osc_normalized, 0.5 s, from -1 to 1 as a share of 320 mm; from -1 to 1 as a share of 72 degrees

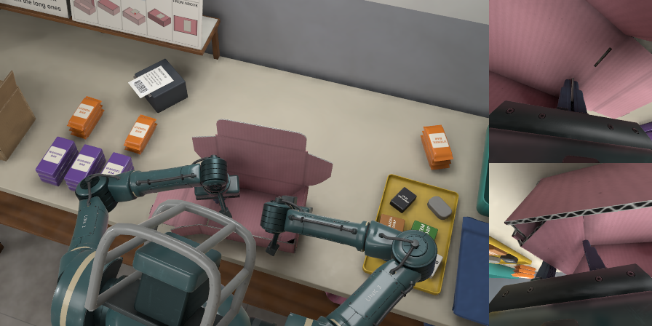R 463 -106 46, 56 -11 -82, -6 98 -18, 47. L 459 105 17, 22 9 -97, -37 93 0, 2. Base. Camera -224 -235 1305, 52 20 -83, 32 -95 -3

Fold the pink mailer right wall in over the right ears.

[-0.002, 0.002, 0.000, 0.000, -0.002, -0.003, 0.22, 0.000, 0.000, 0.000, 0.000, 0.000, 0.000, 1.00, 0.000, 0.000, 0.000]
